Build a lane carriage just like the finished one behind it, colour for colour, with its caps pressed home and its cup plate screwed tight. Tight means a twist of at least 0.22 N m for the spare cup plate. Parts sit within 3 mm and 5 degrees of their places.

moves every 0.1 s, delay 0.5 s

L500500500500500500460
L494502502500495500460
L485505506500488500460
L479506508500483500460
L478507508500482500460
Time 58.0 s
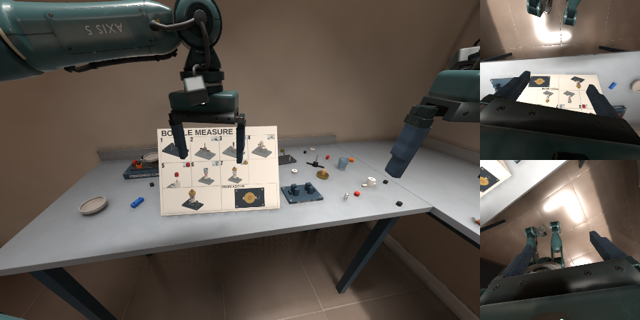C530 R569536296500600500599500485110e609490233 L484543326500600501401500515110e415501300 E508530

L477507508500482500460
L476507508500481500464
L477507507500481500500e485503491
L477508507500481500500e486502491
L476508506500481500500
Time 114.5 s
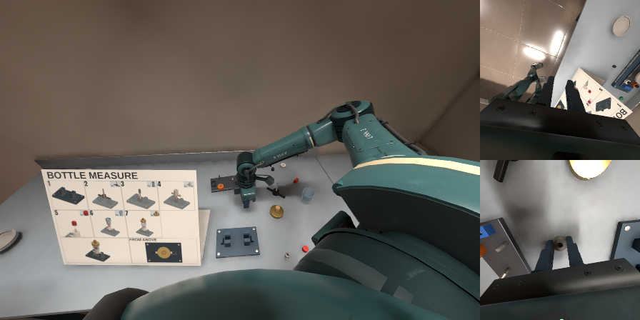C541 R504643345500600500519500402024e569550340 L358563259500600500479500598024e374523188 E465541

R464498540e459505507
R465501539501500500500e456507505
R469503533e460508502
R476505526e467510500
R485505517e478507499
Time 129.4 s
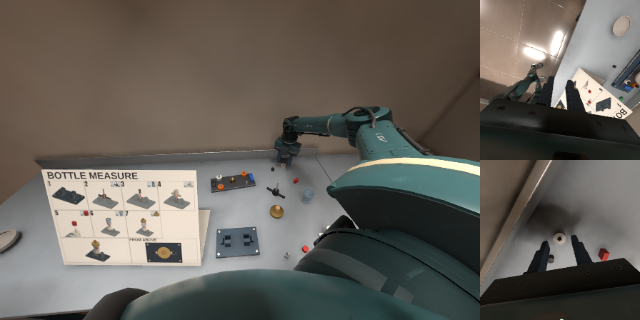C541 R553639400500600500582500442042e577552336 L358563259500600500479500598024e374523188 E465541

hold
R500500500500500500473
hold
hold
hold
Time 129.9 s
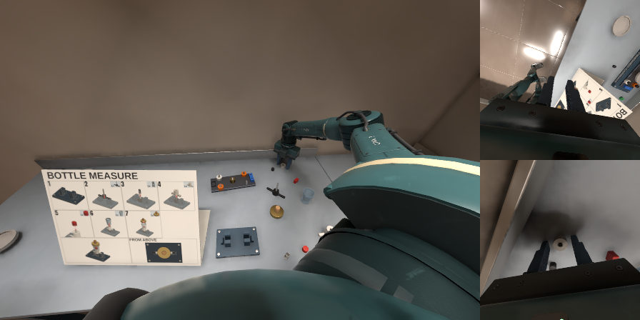C541 R553644400500600500578500437042e575554337 L358563259500600500479500598024e374523188 E465541

hold
hold
hold
hold
R499486500
R496473497
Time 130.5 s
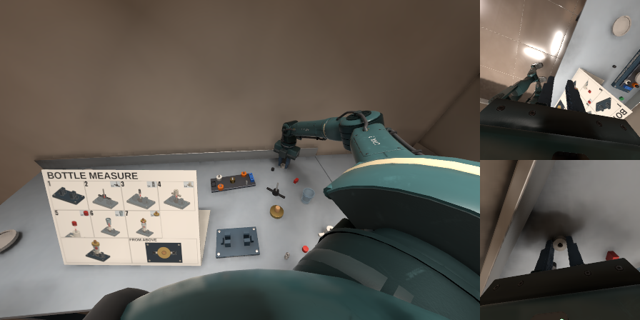C541 R553644400500600500578500437025e575554337 L358563259500600500479500598024e374523188 E465541

R483471488
R468476478
R459484473
R456492471
R454497470e492495505
R454499470e489495506
R454500470e486497507
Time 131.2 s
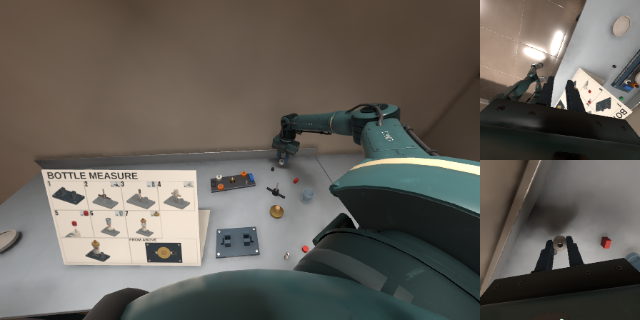C541 R547633397500600501578500437025e579549335 L358563259500600500479500598024e374523188 E465541

R456501470
R462503474500500501500
R470505480
R480504487
R489504493
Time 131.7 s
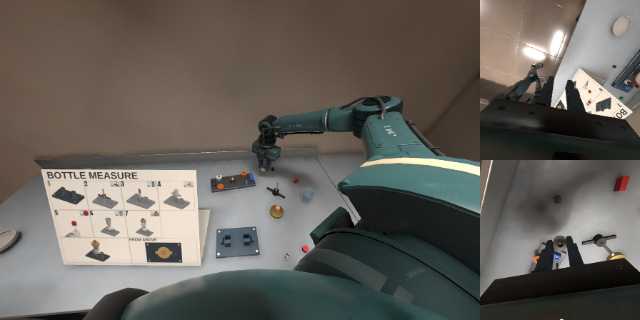C541 R525629382501600500578500437025e578545336 L358563259500600500479500598024e374523188 E465541

R495504497
R498502499
hold
R500500500
hold
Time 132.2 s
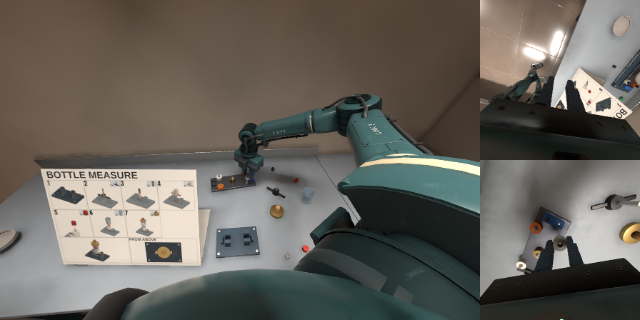C541 R507631369500600500578500437025e570546340 L358563259500600500479500598024e374523188 E465541

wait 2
R500503500
R500505500
R500505500
R500503500
R500503500
R500505500
R501508500
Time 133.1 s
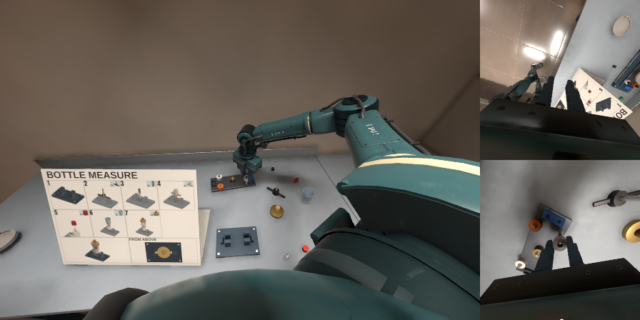C541 R505632368500600500578500437025e569547340 L358563259500600500479500598024e374523188 E465541

R501511500
R500512500
R500511500
R500507500
hold
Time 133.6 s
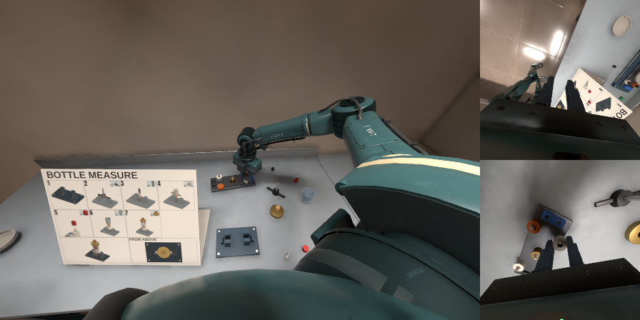C541 R505634368500600500578500437025e568547340 L358563259500600500479500598024e374523188 E465541

hold
hold
R500502500500500500510
R500502500500500500509
hold
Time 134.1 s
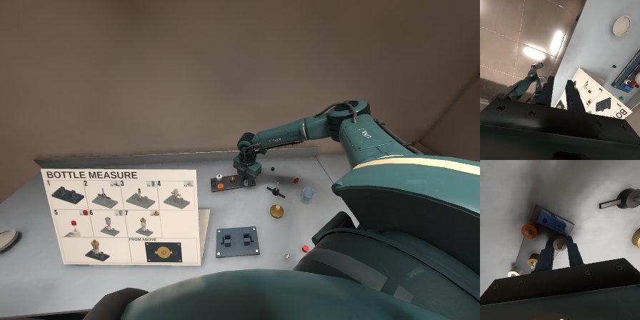C541 R506640369500600500578500437025e566550341 L358563259500600500479500598024e374523188 E465541

hold
R500492500
R501480501500501500500
R510475508500506500500
R526481519500513500500
R537489528500517500500
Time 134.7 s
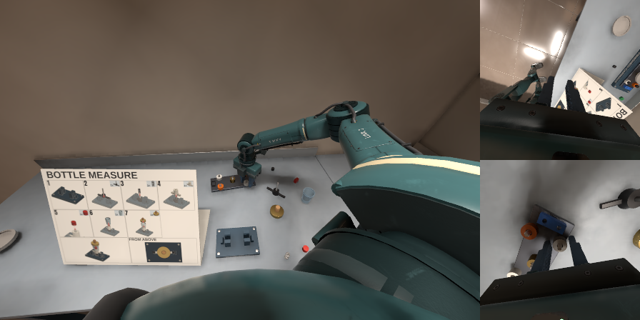C541 R506640368500600500578500437034e566550341 L358563259500600500479500598024e374523188 E465541

R542495531500518500500e515496494
R542499532500518500500
R541502531500518500500
R537507527500516500500
R530510522500513500500
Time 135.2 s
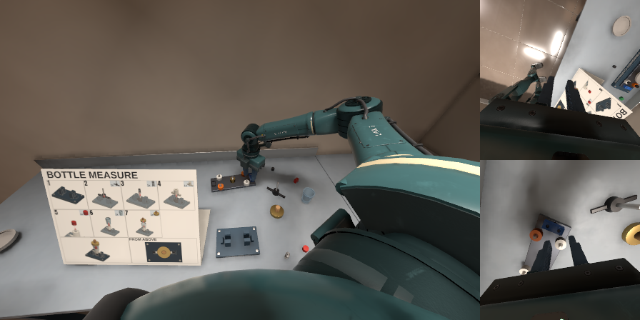C541 R511631373500600500571500430034e572547339 L358563259500600500479500598024e375523188 E465541

R519511515501509500500
R509509507
R503507502
R501504501500500499500
hold
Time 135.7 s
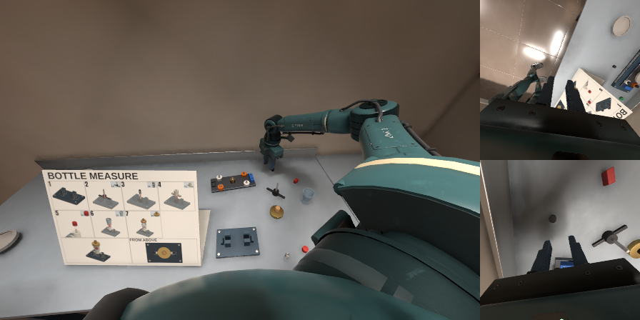C541 R533632390500600500543500410034e578548336 L358564259500600500479500598024e374523188 E465541

hold
hold
hold
hold
hold
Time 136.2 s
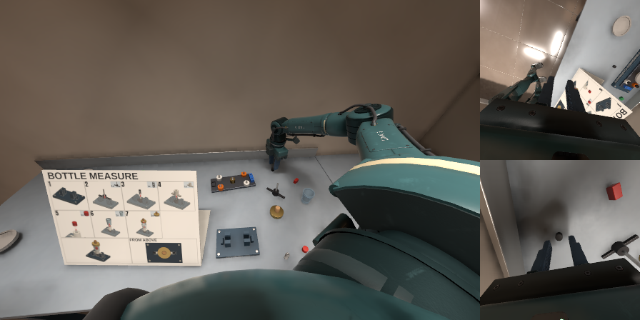C541 R539637394500600500536500407034e576550337 L358563259500600500479500598024e374523188 E465541

R500504501500506500500
R500508501500511500500
R500509501500511500500
R500509501500509501500
R500510500500506500500
R500510500
R500506500501500500500
hold
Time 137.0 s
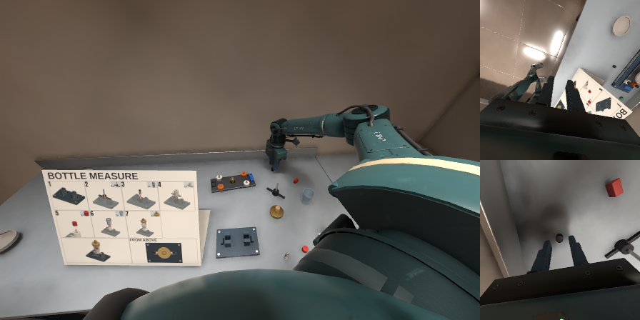C541 R539639394500600500528500404034e575551337 L358563259500600500479500598024e374523188 E465541

hold
R500499500500500500474
hold
hold
hold
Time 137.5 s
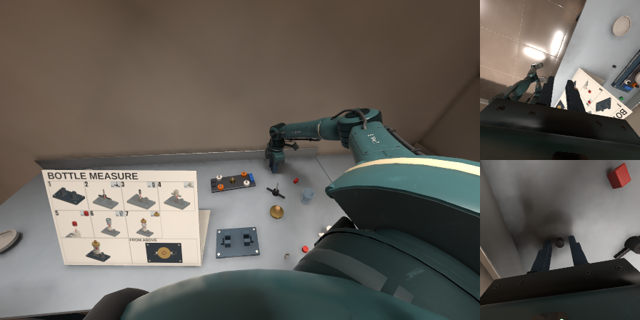C541 R539644394500600500519499402034e574553337 L358563259500600500479500598024e374523188 E465541

hold
hold
hold
hold
R500488500
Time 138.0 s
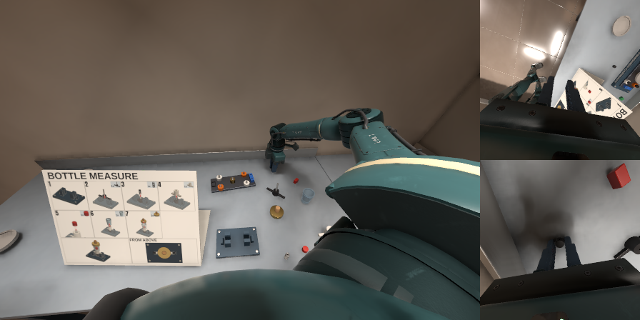C541 R539643394500600500519500402015e574553337 L358563259500600500479500598024e374523188 E465541

R497476499500501500500
R484471495500506500500
R469474490499511500500e495485503
R459483487500512500500e487490507
R454492486500512500500
R453497485500513500500
R454499486500512501500
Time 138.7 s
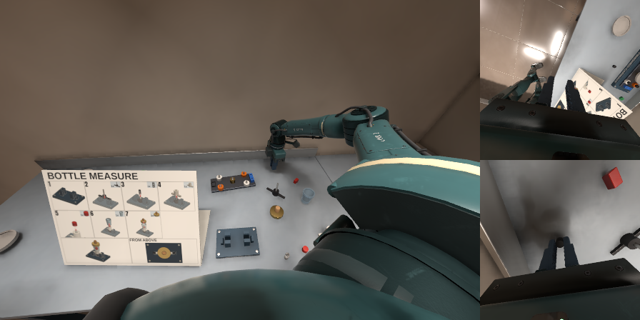C541 R538638394500600500518500402015e576551337 L358563259500600500479500598024e374523188 E465541

R462502488500510501500
R472505491500507500500
R483505494500504500500
R492504497
R497503499
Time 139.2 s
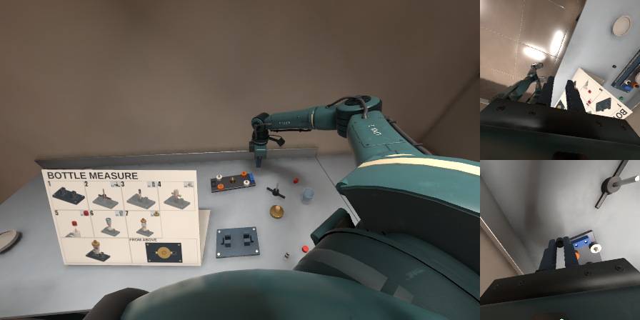C541 R517629387500600500496500400015e569547340 L358563259500600500479500598024e374523188 E465541

R499503500
hold
hold
hold
hold
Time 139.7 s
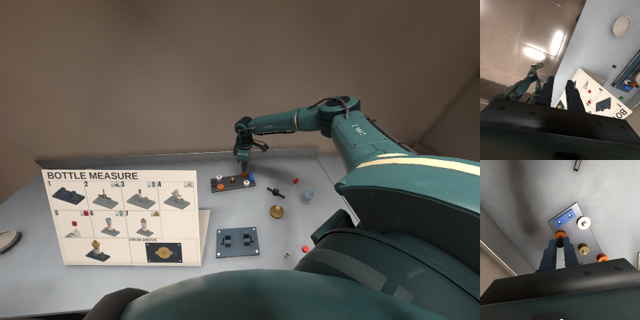C541 R503631382500600500484500401015e560548342 L358563259500600500479500598024e374523188 E465541

hold
R500502500
R500505500
R499505500
R500504500
R500504500
R500505500
R500506500
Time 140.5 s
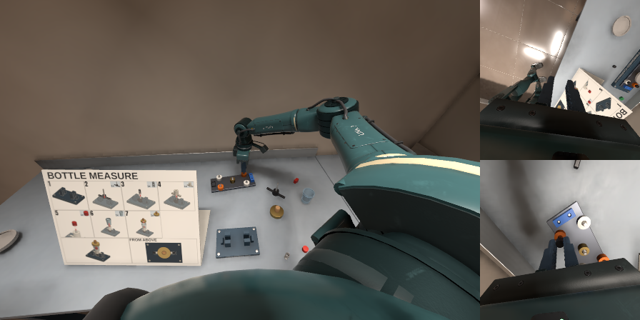C541 R503632382500600500484500401015e560548342 L358563259500600500479500598024e374523188 E465541

R501507500
R500508500
R500510500
hold
hold
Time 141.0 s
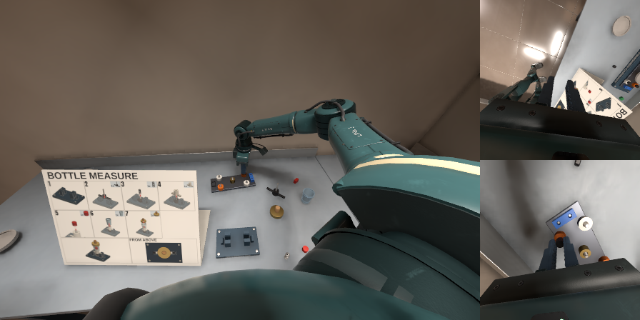C541 R503635383500600500484500401015e559550343 L358563259500600500479500598024e374523188 E465541

hold
hold
R501504500
R501500500
R500499500
